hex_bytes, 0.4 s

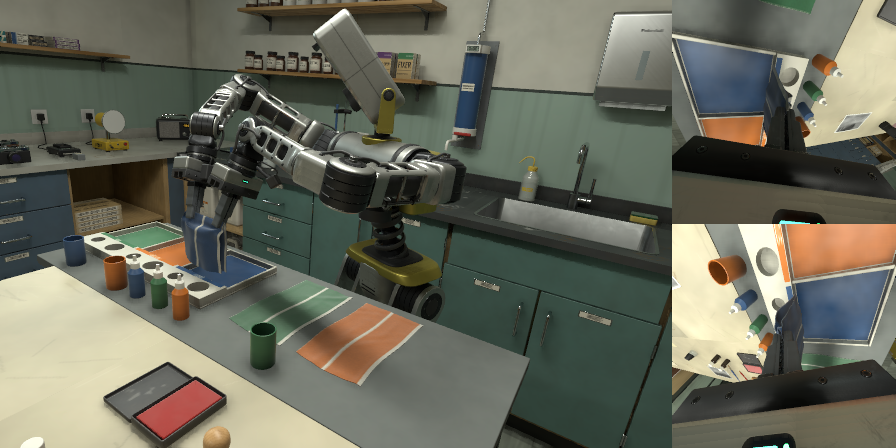R -311 306 936, -5 92 -39, 53 36 77, 2. L -235 304 884, -34 92 -19, -53 -36 -77, 2. Base. Camera 466, 2 31 95, 100 -7 0

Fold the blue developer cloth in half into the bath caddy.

82F89491C85A7EF7E8FFF83576F9257AD802814FFF800800800
